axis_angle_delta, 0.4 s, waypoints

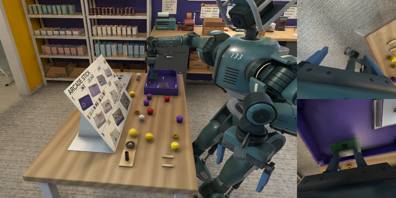R 315 -490 59, 0 0 -100, 34 94 0, 43. L 308 409 119, 0 0 -100, 42 -91 0, 110. Base. Camera 646 730 572, -21 -85 -49, -97 25 0

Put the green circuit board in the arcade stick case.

right position: 0.0 0.0 -0.4; rotation: -0.71 -0.66 -0.24 0.2; gripper: 3.3
base: 0.0 0.0 0.0
